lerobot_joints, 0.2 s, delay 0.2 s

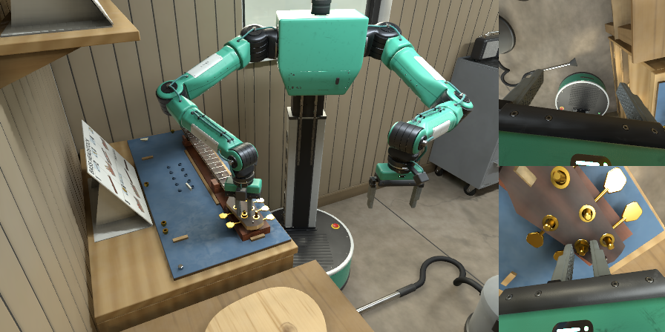R joints 64 48 -84 93 72 -77 -124, 594 -293 85, 0 0 -100, 17 99 0, 25. L joints 68 21 -66 73 66 -98 45, 702 130 197, 0 0 -100, 0 -100 0, 110. Torso joints 792. Base. Camera 1524 -257 833, -85 -1 -52, 0 100 -2
{"right_j1.pos": 64.0, "right_j2.pos": 48.5, "right_j3.pos": -83.8, "right_j4.pos": 93.1, "right_j5.pos": 71.8, "right_j6.pos": -77.3, "right_j7.pos": -124.5, "right_grip.pos": 22, "left_j1.pos": 68.0, "left_j2.pos": 21.4, "left_j3.pos": -66.2, "left_j4.pos": 72.5, "left_j5.pos": 65.6, "left_j6.pos": -97.6, "left_j7.pos": 45.2, "left_grip.pos": 100, "t1.pos": 791.8, "forward.pos": 0.0, "left.pos": 0.0, "turn_left.pos": 0.0}

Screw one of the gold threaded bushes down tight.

{"right_j1.pos": 63.9, "right_j2.pos": 48.4, "right_j3.pos": -83.6, "right_j4.pos": 92.8, "right_j5.pos": 71.9, "right_j6.pos": -77.5, "right_j7.pos": -123.6, "right_grip.pos": 0, "left_j1.pos": 68.0, "left_j2.pos": 21.4, "left_j3.pos": -66.2, "left_j4.pos": 72.5, "left_j5.pos": 65.6, "left_j6.pos": -97.5, "left_j7.pos": 45.2, "left_grip.pos": 100, "t1.pos": 791.8, "forward.pos": 0.0, "left.pos": 0.0, "turn_left.pos": 0.0}
